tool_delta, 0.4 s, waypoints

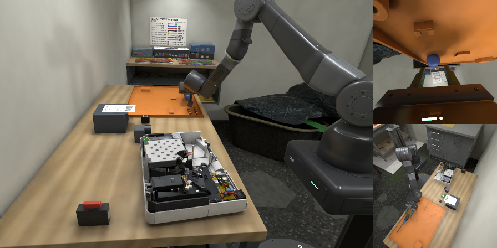R 24 331 1148, -9 47 88, -99 0 -10, 48. Camera 379, 2 41 91, 100 -5 0

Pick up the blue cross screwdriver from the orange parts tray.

R516499528
